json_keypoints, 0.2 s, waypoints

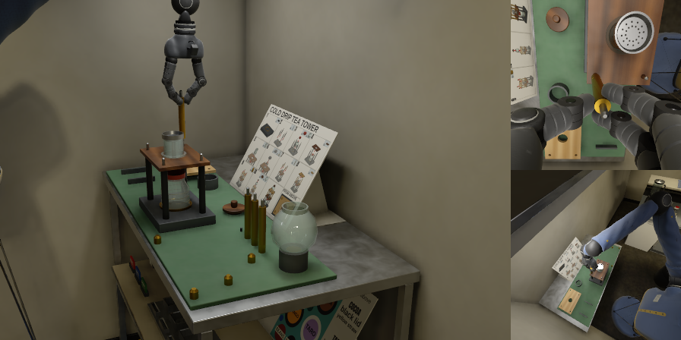R 692 32 333, -5 -1 -100, -99 -16 6, 0, tips 0 -12 175, 15 16 178, -15 6 177. Base. Camera 482 -1605 643, 24 92 -31, 97 -25 1
{"arm": {"points": [698.4, 33.5, 452.9, 701.7, 33.8, 332.5, 682.0, 30.6, 333.6], "thumb": [0.0, -11.5, 175.3], "index": [15.2, 15.5, 177.7], "middle": [-15.2, 6.2, 177.0]}, "base": [0.0, 0.0, 0.000]}

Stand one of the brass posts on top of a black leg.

{"arm": {"points": [698.7, 33.4, 451.8, 701.9, 33.7, 331.4, 682.2, 30.5, 332.5], "thumb": [0.0, -3.0, 171.0], "index": [15.2, 0.8, 171.7], "middle": [-15.2, 7.5, 177.7]}}
